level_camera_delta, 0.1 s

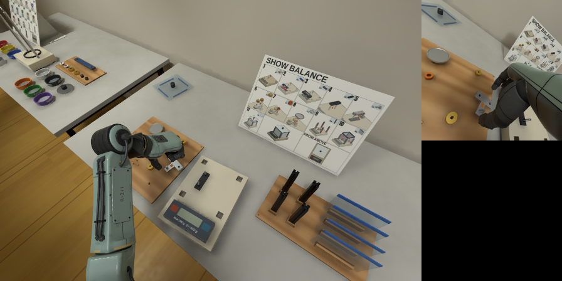R -162 598 382, 0 100 0, 74 0 67, 48, tips 20 10 149, 20 102 150, 8 53 90, -13 48 79. Base. Camera 661, -2 79 61, 100 3 0

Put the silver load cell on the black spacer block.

R499507500500500499499t500500500i500500501m500499500r500500500
